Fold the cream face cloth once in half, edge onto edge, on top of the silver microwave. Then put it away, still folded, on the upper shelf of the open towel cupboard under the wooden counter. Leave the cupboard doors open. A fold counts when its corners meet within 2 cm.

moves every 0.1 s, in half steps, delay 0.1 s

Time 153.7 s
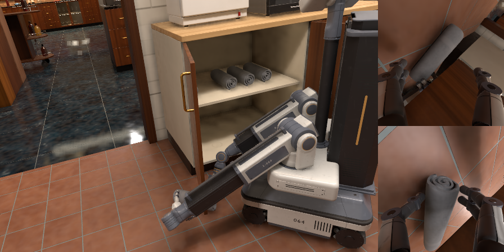C526 R508768555467582453486447417065t500460646i512543647m488541647e549704587 L472753535520544587454426548126t500574645i512427647m488427646e481715486

R520494542500480500500
R525494548500476500500
R526496550500474500500
R524496551500472500500
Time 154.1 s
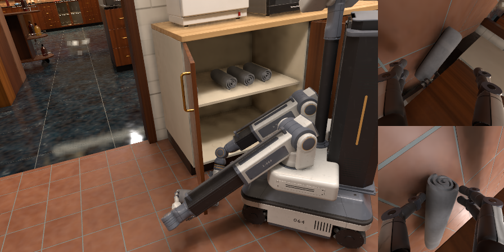C526 R512767564475582448499446416062t500462645i512542647m488540647e549704597 L472753535520544587454426548126t500574645i512427647m488427646e481715486

R526496550500472500500
R528496549502472499500
R529496547502472499500
R530496544500472500500
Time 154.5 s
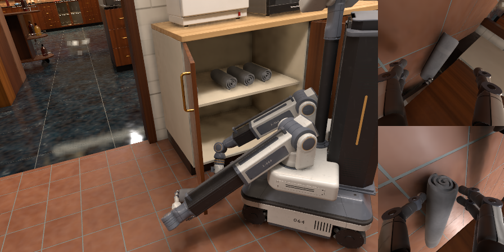C526 R518767574486582444516446417060t500463645i512541647m488539647e548703607 L472753535520544587454426548126t500574645i512427647m488427646e481715486

R532498545500472500500
R532498545500472500500
R532498544502470499500
R533498541502470499500
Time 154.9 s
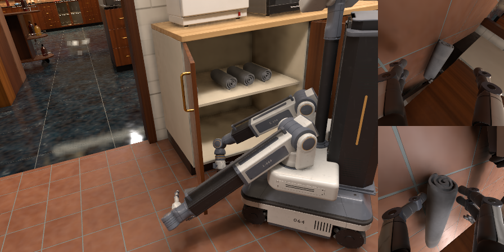C526 R525767584497581442533446423059t500463645i512540647m488538647e547704615 L472753535520544587454426548126t500574645i512427647m488427646e481715486

R536498538500472500500
R541498534500472500500
R545498528500472500500
R546498525500474500500
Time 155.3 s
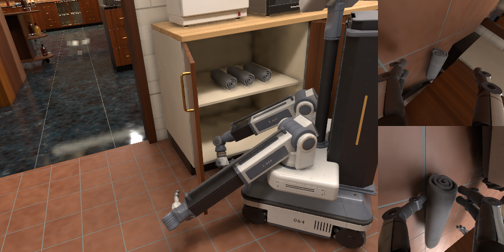C526 R534767591509582443548446431058t500464645i512540647m488538647e549704620 L472753535520544587454426548126t500574645i512427647m488427646e481715486

R547498523500474500500
R549498522502474499500
R551498521501474497500
R548500520499474498500
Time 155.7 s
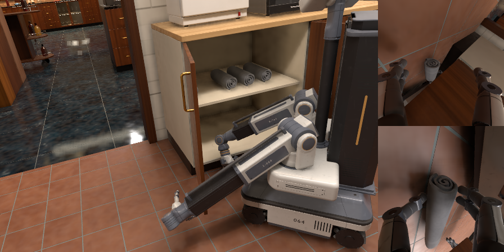C526 R544767596520582446560447441058t500464645i512540647m488537647e553704622 L472753535520544587454426548126t500574645i512427647m488427646e481715486

R543502518500476500500
R538502515500482500500
R528500513500486500500
R518498508500490500500
